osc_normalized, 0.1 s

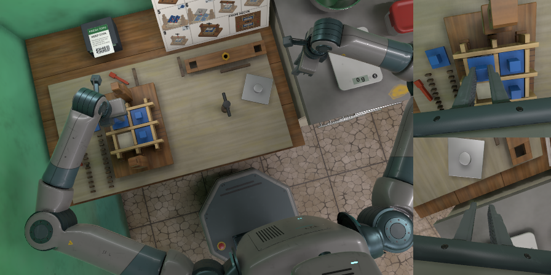R 593 -241 165, 0 0 -100, 85 -53 0, 24. L 614 402 123, 0 0 -100, -5 -100 0, 23. Base. Camera 358 157 1199, 9 -3 -100, -29 -96 0

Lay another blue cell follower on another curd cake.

[0.000, 0.000, 0.000, 0.000, 0.000, 0.000, 0.62, -0.002, 0.003, -0.001, 0.000, 0.000, 0.000, 1.00, 0.000, 0.000, 0.000]
